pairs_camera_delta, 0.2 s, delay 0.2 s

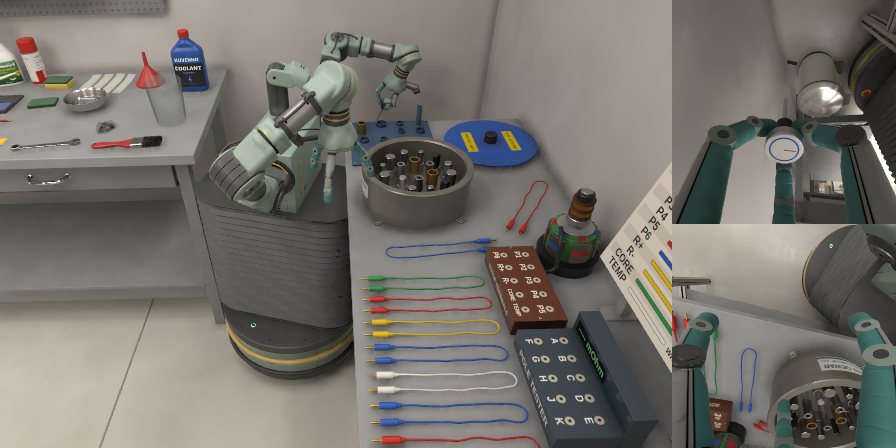R 4 -110 1214, 2 78 63, 27 -61 75, 142, tips 0 -82 147, 71 41 147, -71 41 147. L 200 -492 2102, -33 61 72, 27 80 -54, 17, tips 0 18 144, 15 -8 144, -13 -7 143. Base. Camera 1707, -2 -78 -63

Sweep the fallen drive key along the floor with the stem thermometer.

R: position x=+0 y=+0 z=+0 rotation rx=+0.0 ry=+0.0 rz=-0.1 index index_x=+0 index_y=+0 index_z=+0 | L: position x=-1 y=+43 z=+34 rotation rx=-0.2 ry=+1.9 rz=+3.0 grip=-15 thumb thumb_x=+0 thumb_y=-6 thumb_z=-3 index index_x=-7 index_y=+5 index_z=-4 middle middle_x=+7 middle_y=+4 middle_z=-4 | base forward=+0 left=+0 turn_left=+0.0
